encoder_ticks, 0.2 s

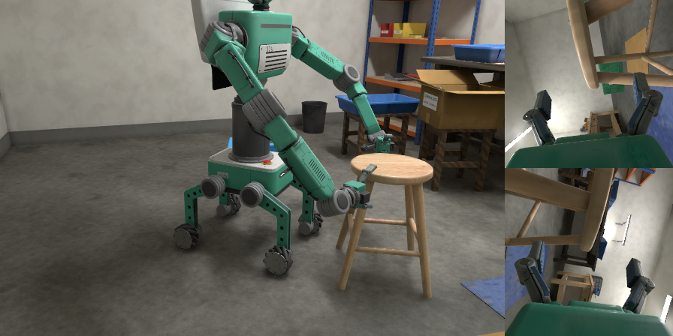R joints 58 34 62 53 42 -65 -62, 555 -211 432, 34 94 0, 0 0 100, 116. L joints 55 38 68 60 38 -61 -63, 534 209 434, 35 -94 1, 0 -1 -100, 116. Torso joints 31. Base. Camera 773 -1531 922, -42 85 -32, 89 45 0
2705,2439,2753,2657,2521,1308,1346,116,2674,2485,2820,2734,2475,1354,1327,116,31,0,0,2048

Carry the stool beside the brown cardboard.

done
